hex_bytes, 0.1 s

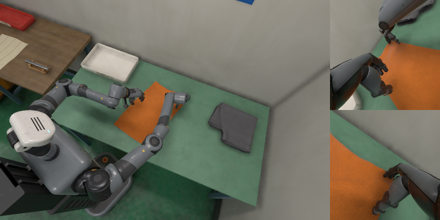R 199 1137 625, -5 100 -6, 54 8 84, 91, tips 17 -7 123, 28 95 126, 6 105 125, -18 104 121. L -103 1029 559, 0 100 0, -82 0 -57, 41, tips 17 -18 123, 26 -75 125, 6 -75 125, -15 -76 121. Base. Camera 1162, 7 90 44, 100 -8 0

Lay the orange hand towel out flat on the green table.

8027E078780080080048E8008008008008008008007EC7FF8027E48017F680581A8018027D19107FE8107FF800800800800800800800800800800800800
